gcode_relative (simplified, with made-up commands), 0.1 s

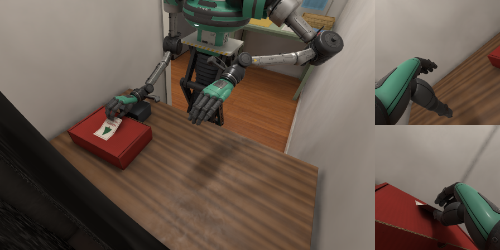R 550 -164 113, 79 -1 -61, 61 -7 79, 15, tips 11 42 123, 19 71 124, 3 73 124, -12 70 122, -28 72 109. L 481 222 276, 43 -7 -90, -89 14 -43, 96, tips 15 12 123, 21 -106 124, 4 -106 126, -13 -107 122, -28 -104 102. Base. Camera 912 417 694, -62 -36 -70, -53 85 4

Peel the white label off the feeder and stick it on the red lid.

T1 G91 G1 X-3.1 Y0.6 Z0.5 A0.0 B0.0 C0.0 S14.9
